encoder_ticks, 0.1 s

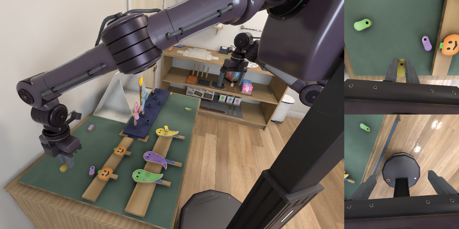R joints 0 1 -32 114 1 -113 31, 374 -36 1039, 0 0 -100, 0 -100 0, 110. L joints -18 65 0 39 -60 -1 -3, 178 711 866, 0 0 -100, -61 -79 0, 15. Torso joints 923. Base. Camera -296 553 1383, 75 -33 -57, -33 -94 11
2043,2055,1685,3347,2058,757,2402,110,1843,2789,2047,2493,1370,2041,2015,15,923,0,0,2048

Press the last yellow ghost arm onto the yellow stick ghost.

2041,2056,1686,3347,2058,760,2402,110,1701,2776,2171,2624,1377,2009,2063,0,924,0,0,2048
